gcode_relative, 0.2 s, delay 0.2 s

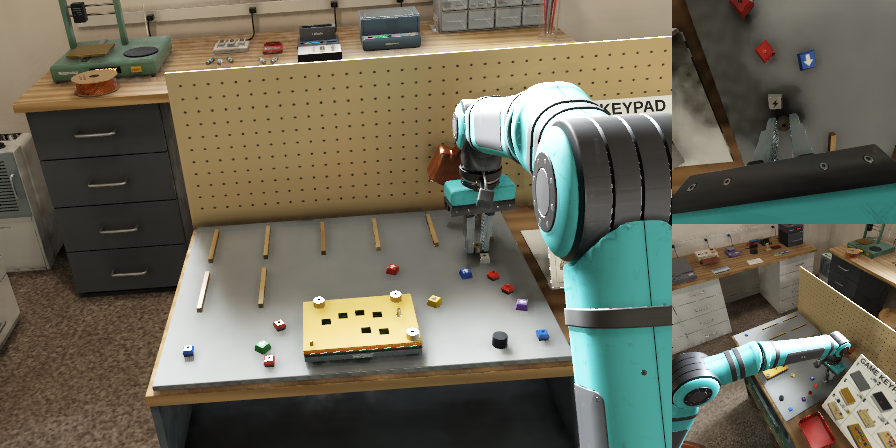R 844 -347 766, 0 1 -100, 28 96 1, 17. Base. Camera -30 287 1412, 81 -34 -49, -42 -91 -6

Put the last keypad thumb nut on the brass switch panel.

G91 G1 X2.3 Y4.7 Z8.8 A-0.1 B0.0 C7.8 S13.3
